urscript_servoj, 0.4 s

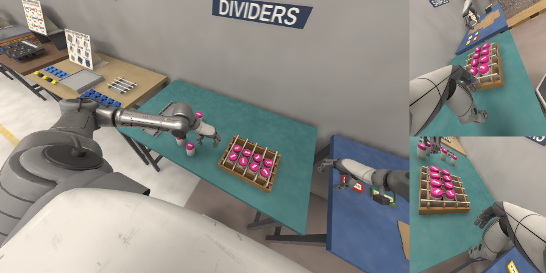R joints 77 88 -125 111 -20 0 102, 516 -362 173, 0 0 -100, 77 63 0, 55, tips 13 15 134, 26 86 136, 7 87 135, -11 43 71. L joints 35 64 -63 127 56 -43 2, 489 177 130, 1 0 -100, -38 93 -1, 55, tips 13 -15 134, 25 -86 135, 7 -86 135, -11 -43 71. Torso joints 906. Base. Camera 122 30 735, 54 24 -80, 41 -91 0
servoj([1.3478, 1.5291, -2.1733, 1.9445, -0.3527, 0.0006, 1.7735]) # right
rq_move(120) # right
set_thumb([0.013, 0.015, 0.134]) # right
set_index([0.026, 0.086, 0.136]) # right
set_middle([0.007, 0.087, 0.135]) # right
set_ring([-0.011, 0.043, 0.071]) # right
servoj([0.6092, 1.1219, -1.0996, 2.2237, 0.9855, -0.7564, 0.0318]) # left
rq_move(119) # left
set_thumb([0.013, -0.015, 0.134]) # left
set_index([0.025, -0.086, 0.135]) # left
set_middle([0.007, -0.086, 0.135]) # left
set_ring([-0.011, -0.043, 0.071]) # left
set_torso([0.906])
set_base([0.000, 0.000, 0.0000])

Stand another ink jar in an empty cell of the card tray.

servoj([1.3489, 1.5284, -2.1745, 1.9439, -0.3526, 0.0003, 1.7737]) # right
rq_move(119) # right
set_middle([0.007, 0.086, 0.135]) # right
set_ring([-0.011, 0.043, 0.070]) # right
servoj([0.6331, 1.3262, -1.1433, 2.1860, 1.3847, -0.6202, -0.4266]) # left
rq_move(117) # left
set_thumb([0.013, -0.014, 0.134]) # left
set_index([0.025, -0.087, 0.135]) # left
set_base([0.000, 0.000, -0.0001])
